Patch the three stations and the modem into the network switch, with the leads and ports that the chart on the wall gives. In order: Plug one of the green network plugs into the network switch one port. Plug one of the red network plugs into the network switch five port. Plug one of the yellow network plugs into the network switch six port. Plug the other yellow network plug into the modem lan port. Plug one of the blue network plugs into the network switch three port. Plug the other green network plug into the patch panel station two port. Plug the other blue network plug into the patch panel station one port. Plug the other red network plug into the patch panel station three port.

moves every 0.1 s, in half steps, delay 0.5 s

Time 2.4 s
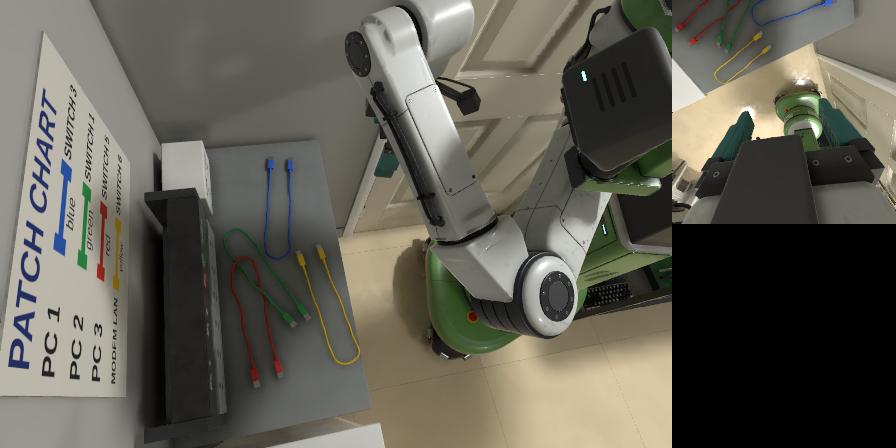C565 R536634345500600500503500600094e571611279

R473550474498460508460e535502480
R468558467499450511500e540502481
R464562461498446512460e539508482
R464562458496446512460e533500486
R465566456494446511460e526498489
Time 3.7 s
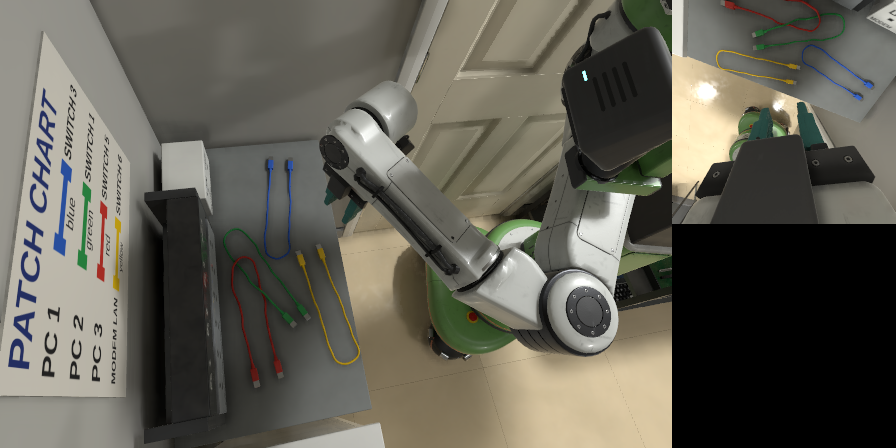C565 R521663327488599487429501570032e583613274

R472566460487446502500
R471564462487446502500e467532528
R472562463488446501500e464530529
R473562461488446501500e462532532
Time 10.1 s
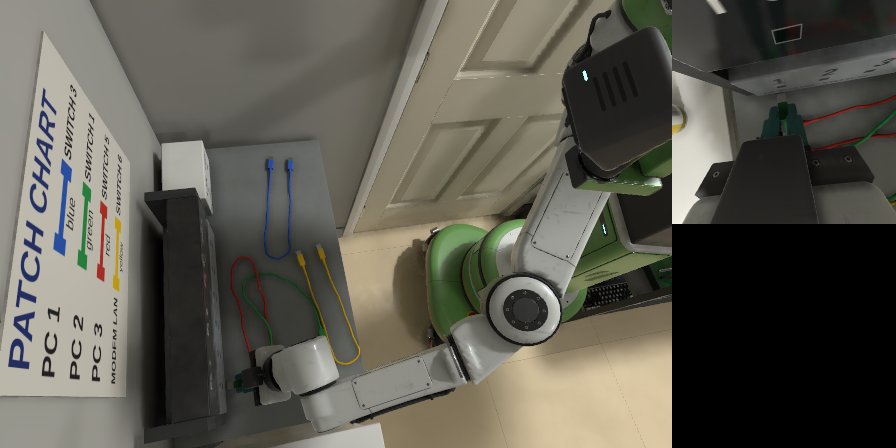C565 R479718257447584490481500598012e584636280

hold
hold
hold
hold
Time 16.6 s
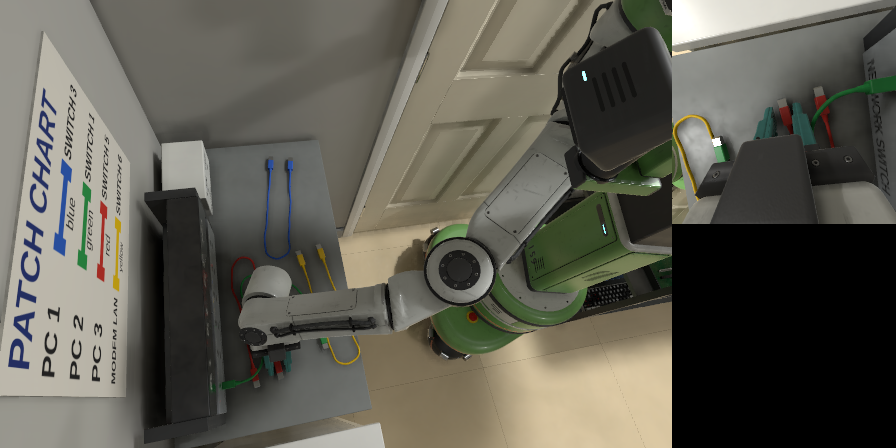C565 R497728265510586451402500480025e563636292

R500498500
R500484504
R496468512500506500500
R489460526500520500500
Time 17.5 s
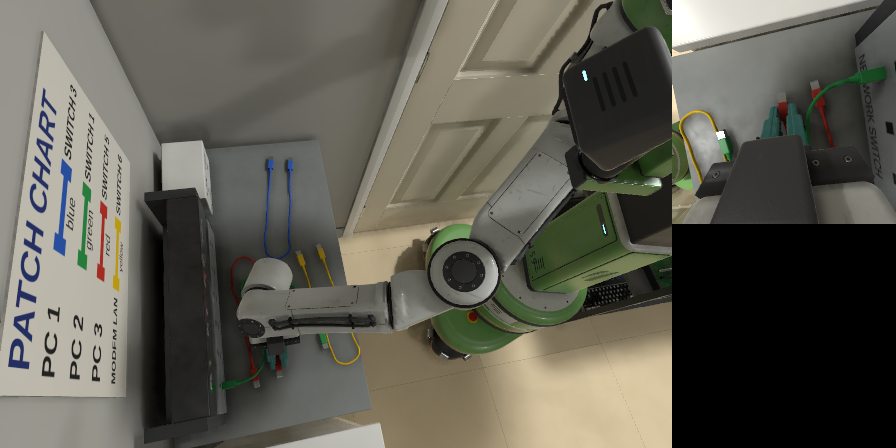C565 R496724267508586450401500484012e564634291

R469486563500558500500e503482490
R468490564500558500500e500484496
R467490566500558500500e496484498
R469494567502558501500e496488500
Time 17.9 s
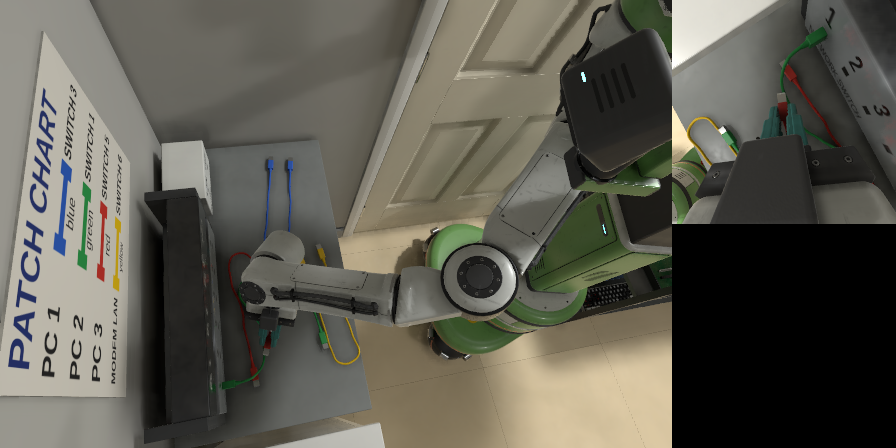C565 R489717280487586451403500525012e566627286

R470500568502558501500e496492500
R470502565500558500500e492494502
R472508565500556500500e490498506
R471512562500554500500e488498510
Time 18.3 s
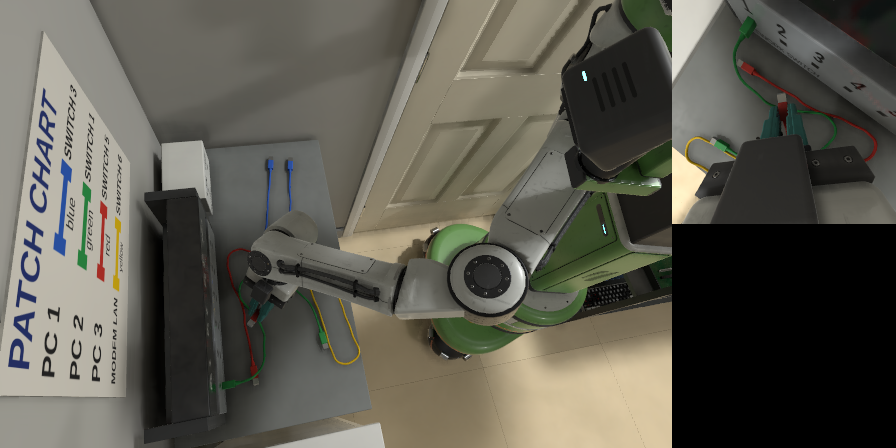C565 R483714292470586459419500559012e566624285

R472514553502546501500e484502514
R470516539502536501500
R474514518500520500500
R479510505500508500500
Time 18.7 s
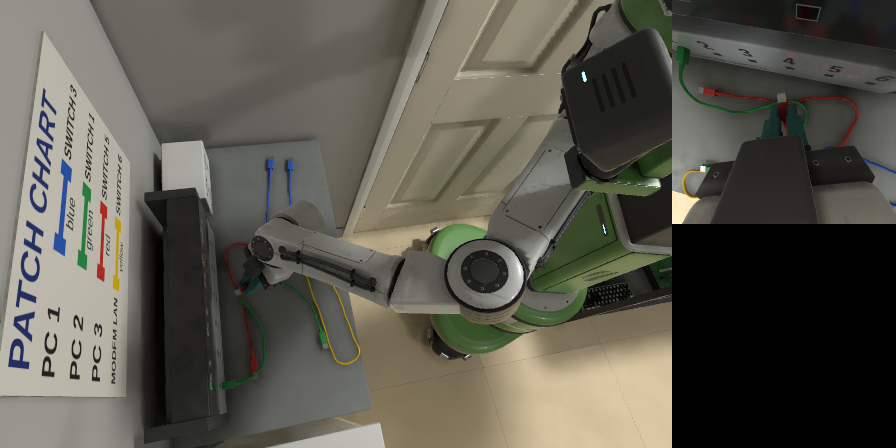C565 R476715308455586477455501589012e564622285

R488504498
R496500500
hold
R500500500
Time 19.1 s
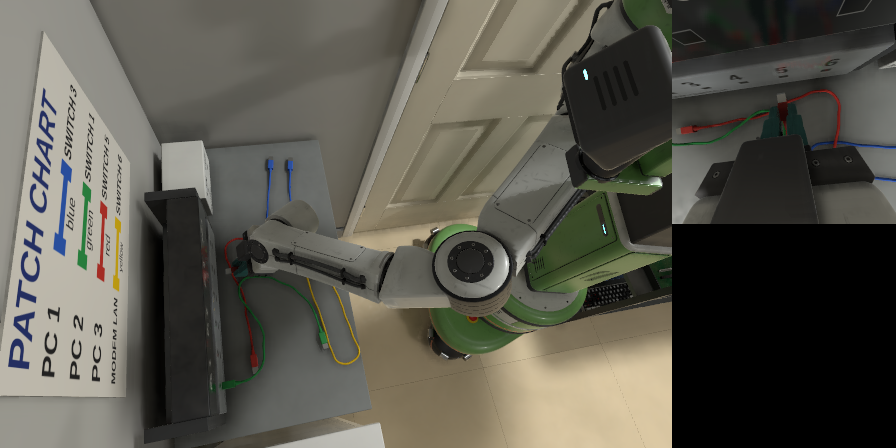C565 R471718316450586489479500598012e562622288

hold
hold
hold
hold
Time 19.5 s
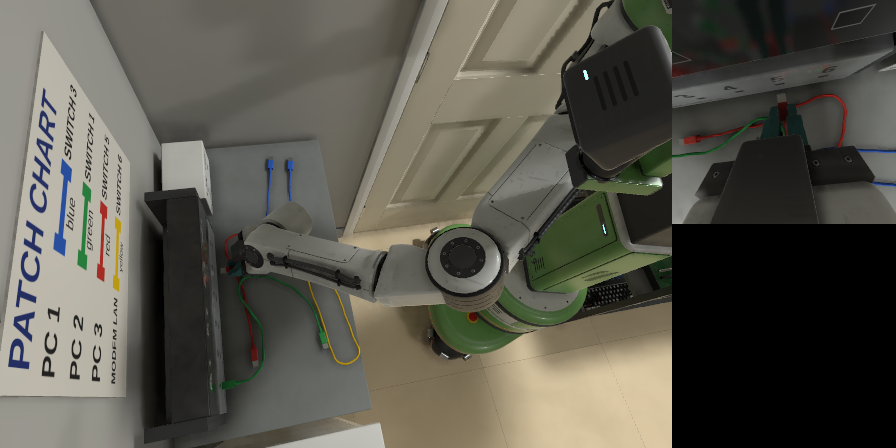C565 R469719316450586490481500598012e560624290

R491498500
R482496500501502498500
R479498498
R482498495
R482498495
R480500496
R480498496
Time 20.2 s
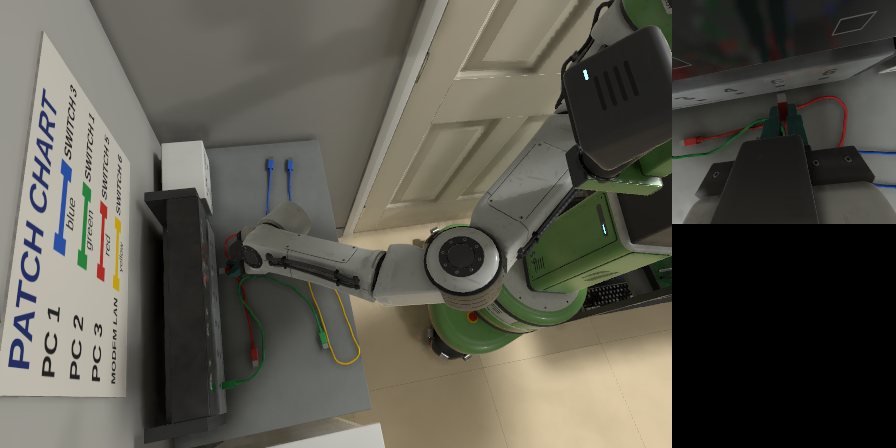C565 R467719316450586490481500598012e560624290

R484498496
R495498497e495494502
R504498500
hold
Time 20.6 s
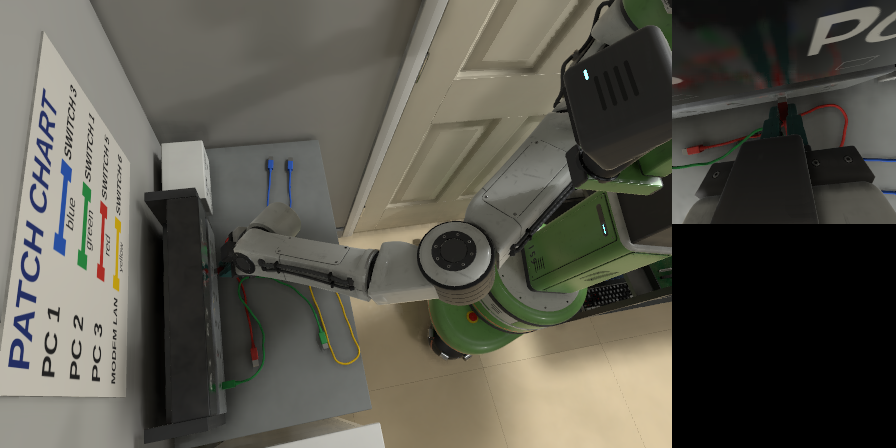C565 R463719315451587491482500598012e557625292

R504498500
hold
hold
hold
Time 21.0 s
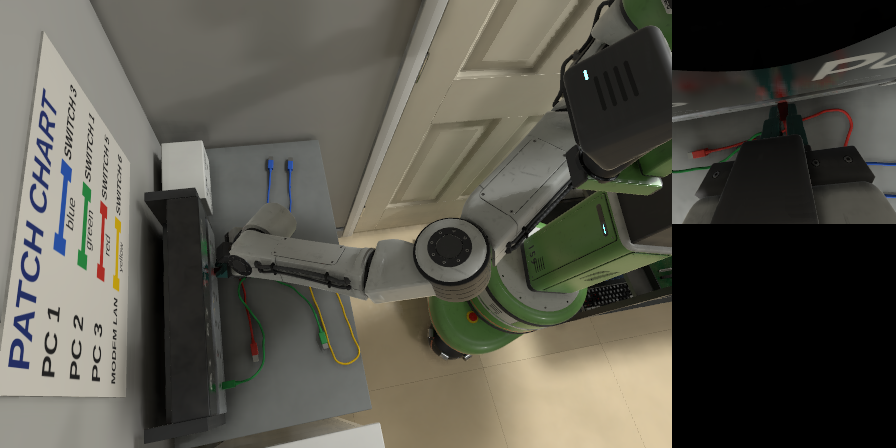C565 R462719315451587491482500598012e556624293

R504498500500500500514
R504498500500500500512
hold
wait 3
R504492500
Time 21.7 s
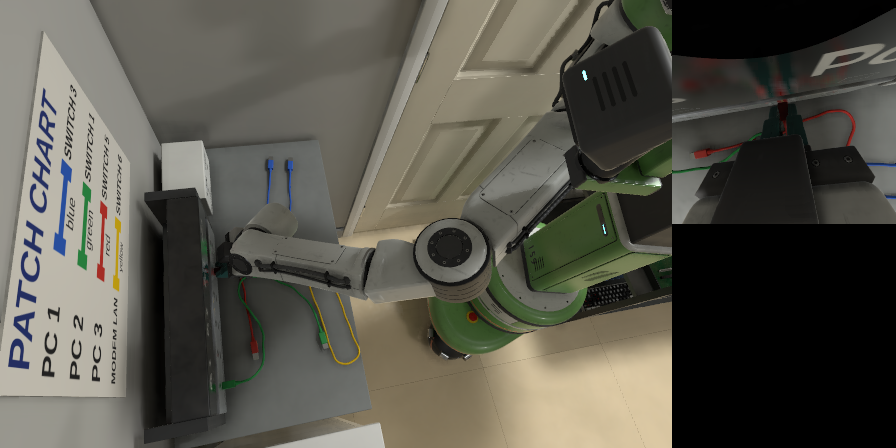C565 R462719315450586491482500598012e556624293

R512478502
R523470503500506500500
R533470506500516500500
R543482509500530500504
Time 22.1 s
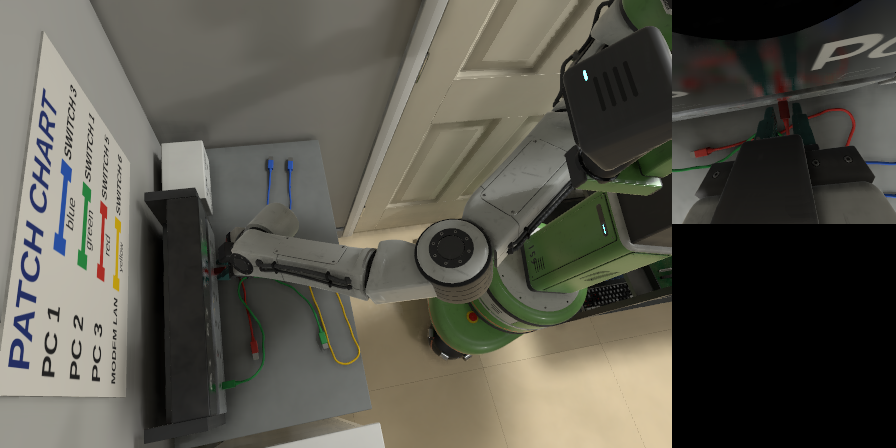C565 R463718315451586491482500598024e557624293

R549496510500544500500e541486465
R552506509500552500500e544492469
R553510510500554500500
R553508510500554500500
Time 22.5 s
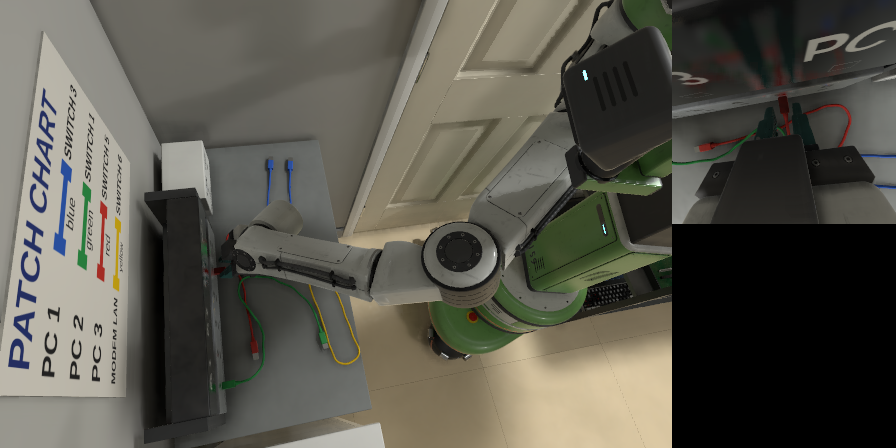C565 R466714316450586493485500599024e560620288

R553510510500554500500
R553508510500554500500
R557508512502554501500
R558508511502554501500
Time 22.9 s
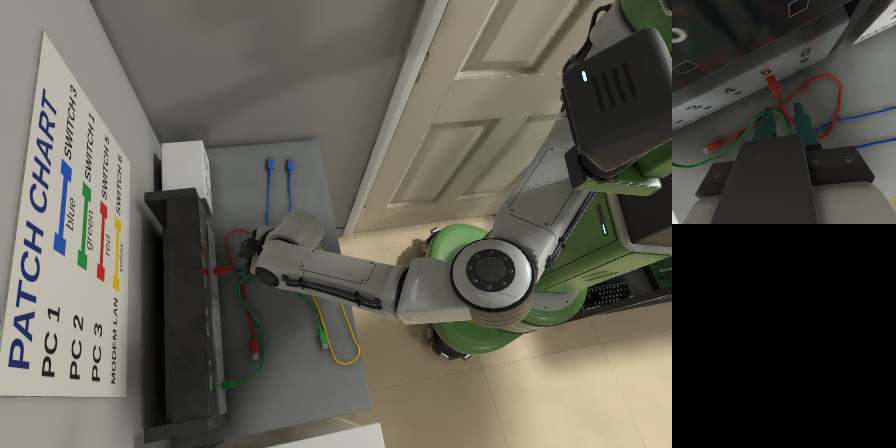C565 R475713317450587506512500599028e567618283

R556510510500554500500e541536495
R556510510500554500500e531526496
R557510508500554500500e526522498
R552506505500548500500e521516500
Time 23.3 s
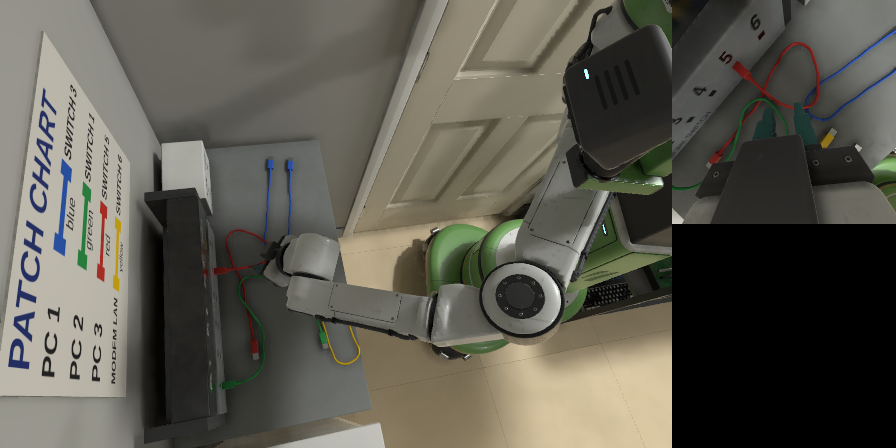C565 R486715319456587524549500587028e579624278

R543506505500540500500e512510502
R528504503500526500500
R513502500500512500500
hold
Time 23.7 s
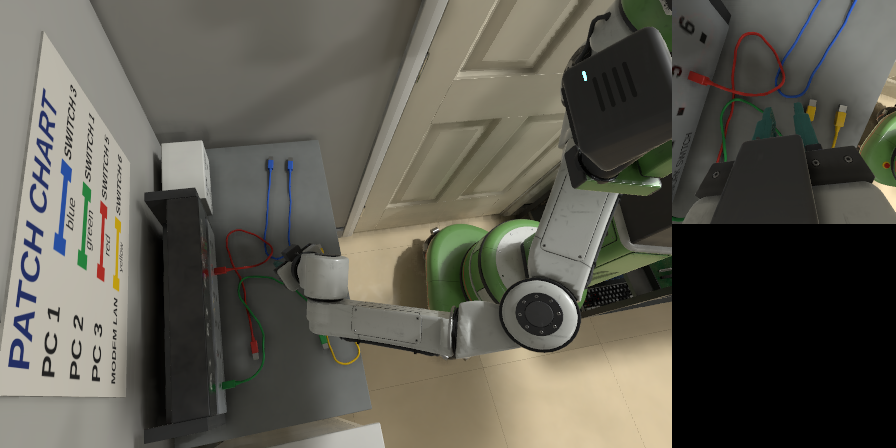C565 R499717321469586539578500562028e589632276

hold
hold
R495518509
R494538515
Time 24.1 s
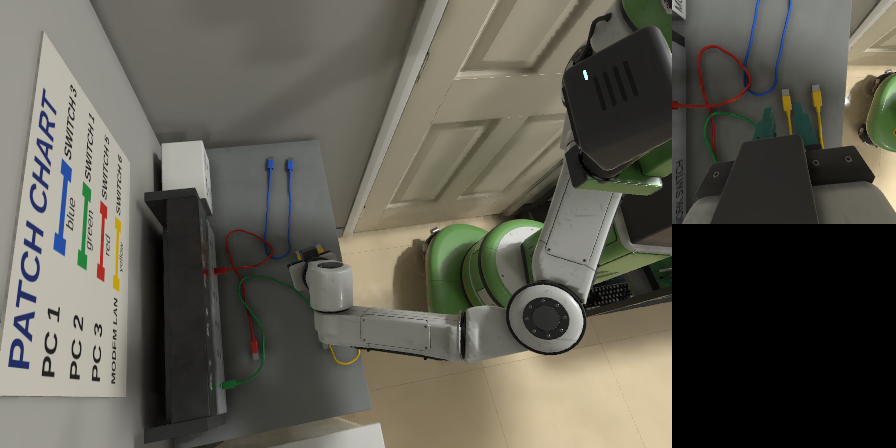C565 R507718322481586547593500537028e592635277

R495542518
R497534510
R499524506
R501514503500500500471
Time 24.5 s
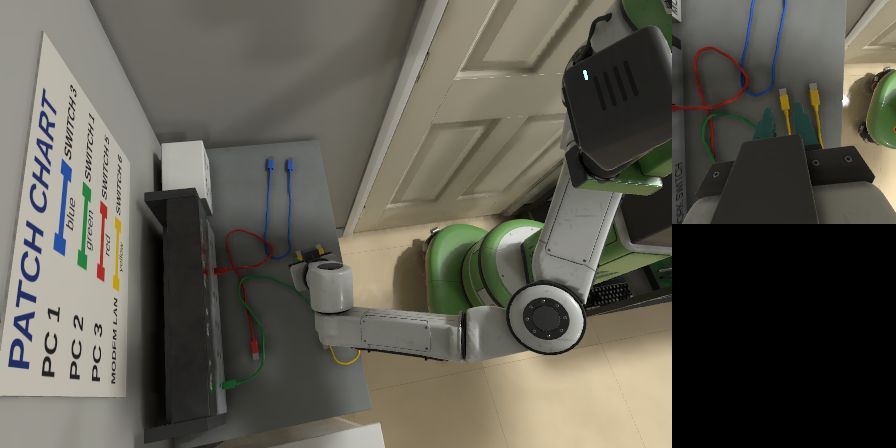C565 R508719322482586547593500536028e592635277

R501506503
hold
hold
hold
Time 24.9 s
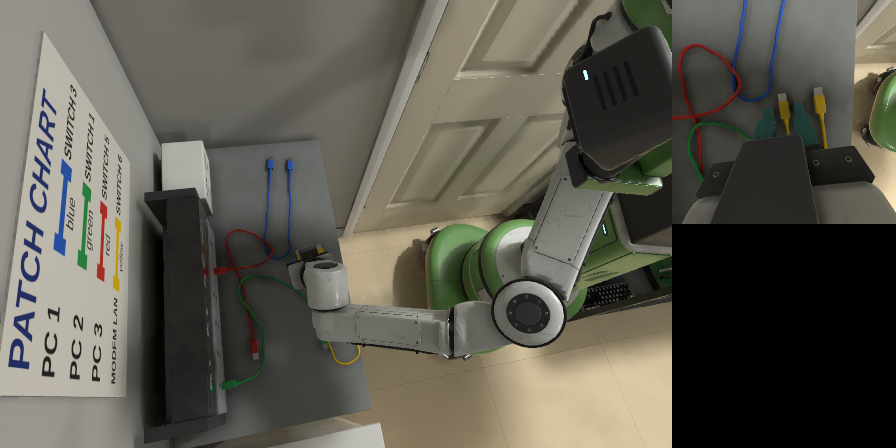C565 R507727325482586547593500536028e590640280

hold
R500496500
R498482499500498500500e498482490
R494470499500492500500
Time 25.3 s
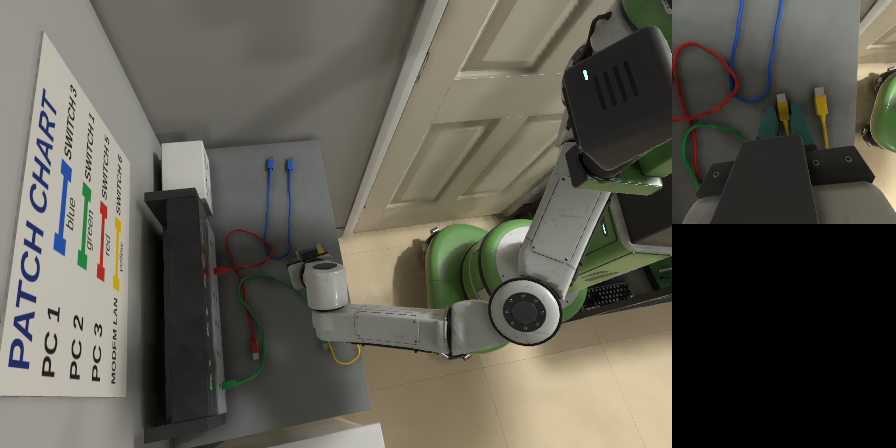C565 R507728326482586547593500536014e590642281

R479466500500478500500
R465472506500464500500
R452480509500452500500
R445486509500444500500e462464498
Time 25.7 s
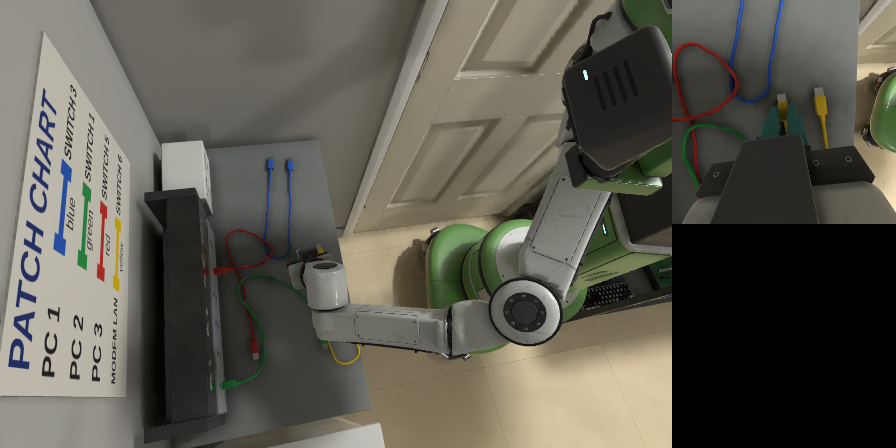C565 R507727326482586547593500536012e590640280

R442490510500442500500e447454501
R442490510500442500500e438452510
R444492511500442500500e446474516
R444490511500442500500e461504522
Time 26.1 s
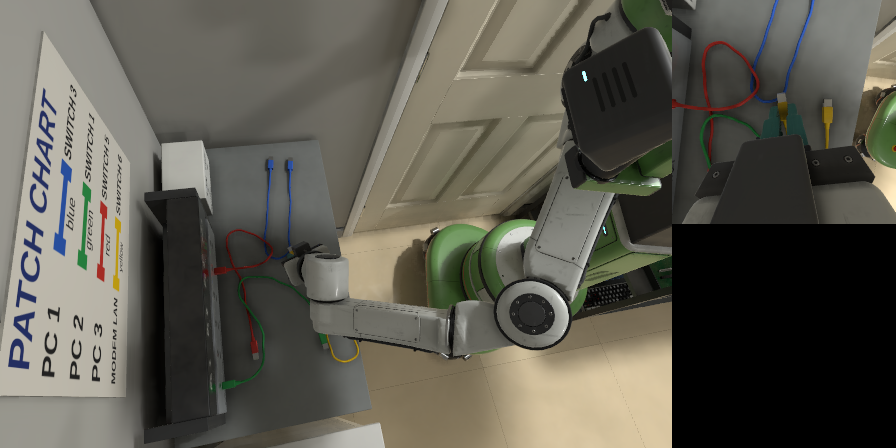C565 R501722326473586543585500553012e589637278

R446492507500440500500e466520525
R447490506498440499500
R449492507498440499500
R449492507500440500500
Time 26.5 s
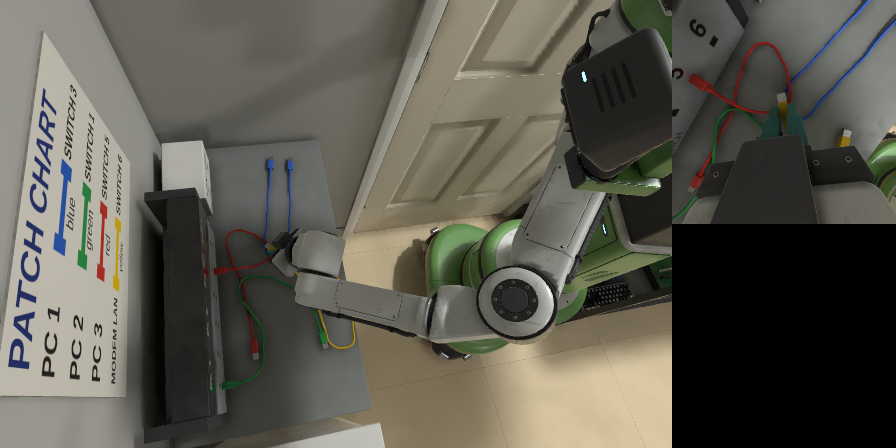C565 R489720328458586528556500583012e579628279

R451496503500450500500
R453502502500462500500
R462504500500476500500
R471506498
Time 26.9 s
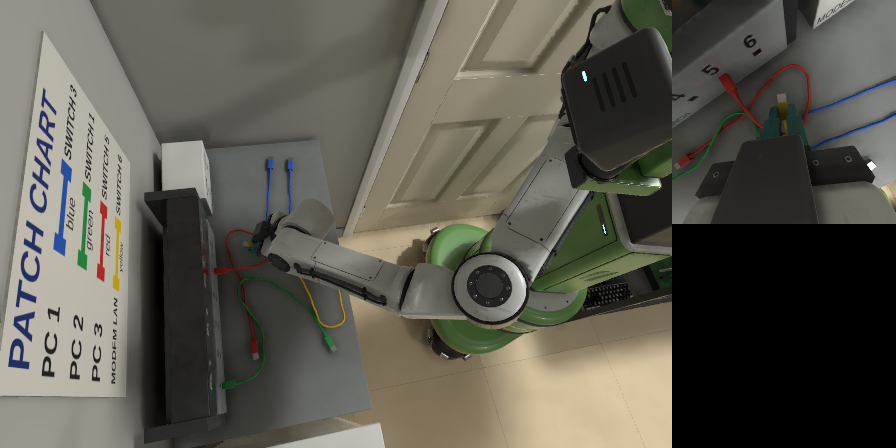C565 R477718330450587506511500599012e568631286

R486504497e484496512
R496502500
hold
hold
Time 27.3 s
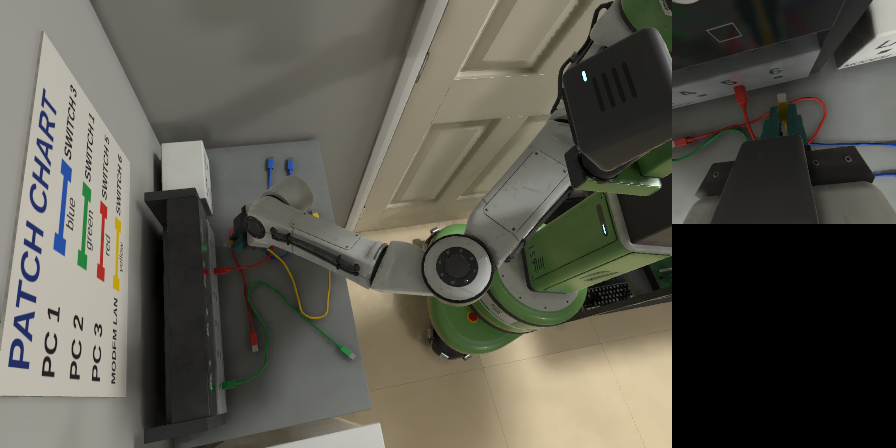C565 R468718331451587492484499599012e562635293

hold
hold
hold
R494498499497498501500
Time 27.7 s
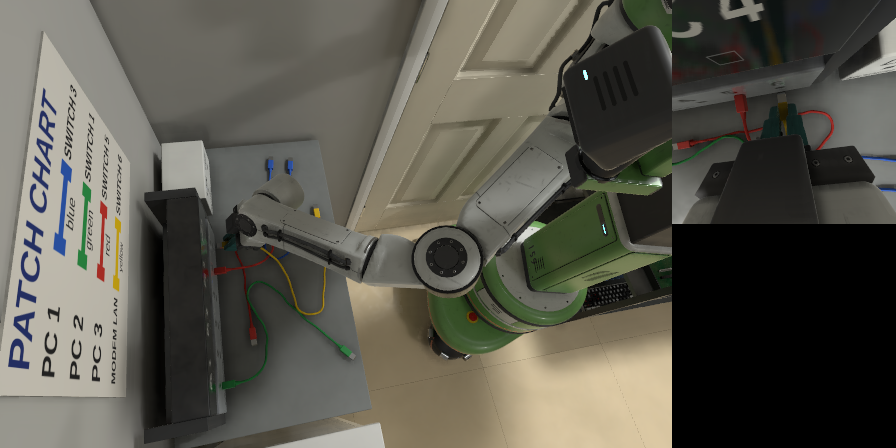C565 R465719331451587491482500598012e558635296

R488498498
R484498496
R484498496
R481498497
R480498496
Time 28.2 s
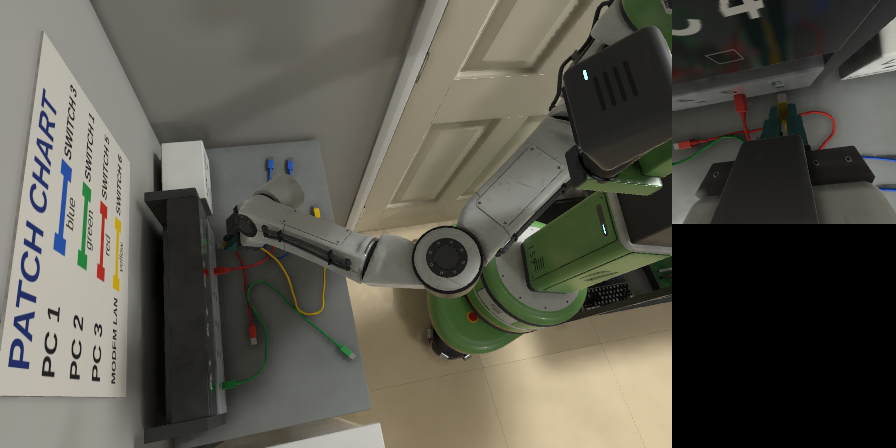C565 R465719331451587491482500598012e558635296

R481498497
R484498496
R494498499
R503498499
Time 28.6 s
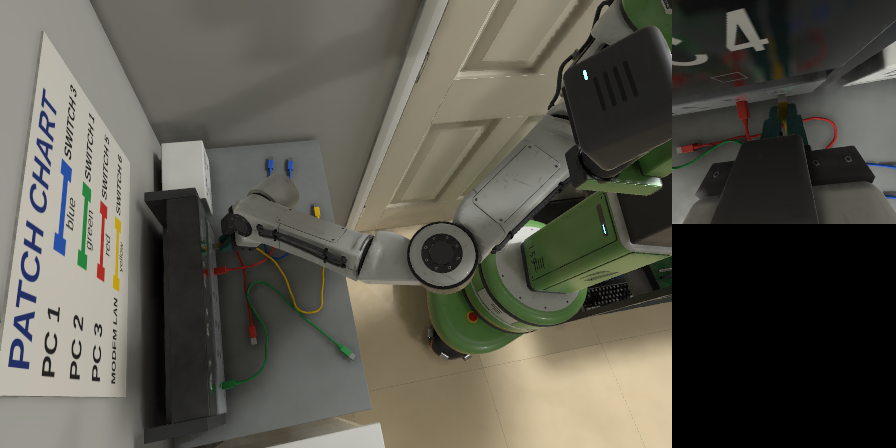C565 R462719330451586490481501598012e557635297

R504498500
hold
hold
R503496499500500500515
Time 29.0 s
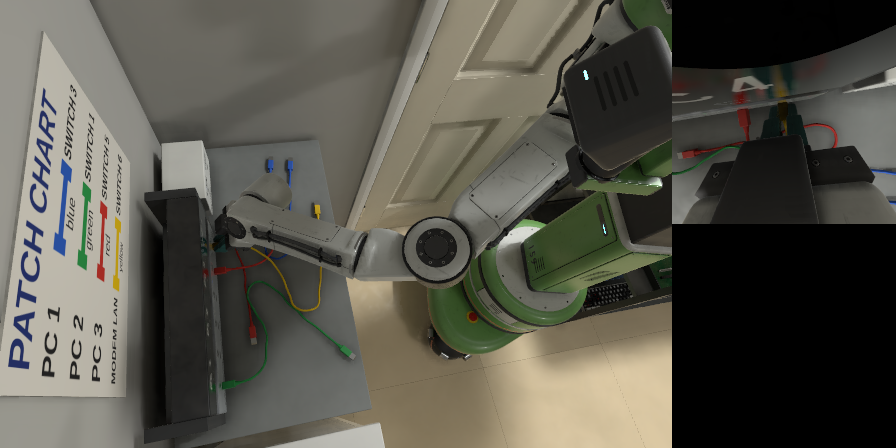C565 R459719330452587490481501598012e555635299

R503496499500500500512
hold
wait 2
R502500501
R506494501
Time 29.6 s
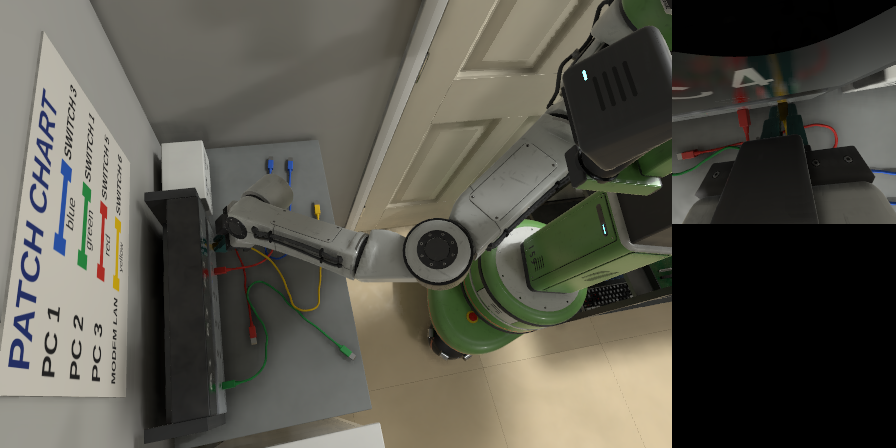C565 R459719330451586490481500598012e555635299

R513478505
R523470508500506500500
R534470513500518500500e522478467
R545482522500534500504e531480462
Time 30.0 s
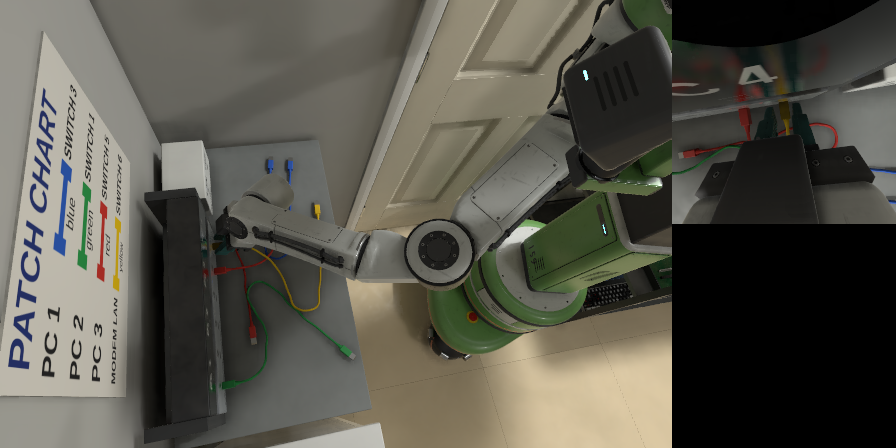C565 R460718329450586490481500598024e556635298

R553494528500546500500e538486463
R557504533500552500500e539490466
R560508532501556498500e537490470
R562508533501556498500e533488472
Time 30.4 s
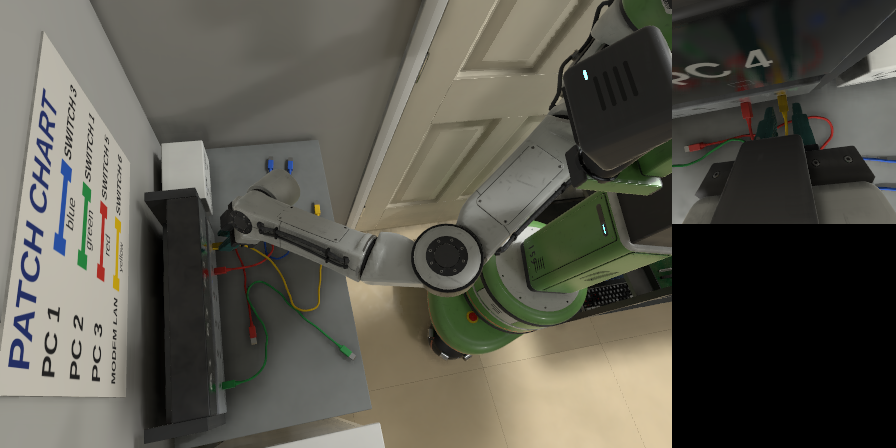C565 R464713331450586493487501599024e559632294

R562506533502556501500e530488478
R562508533500556500500e528494481
R562506533500556500500e526500485
R562510533501556498500
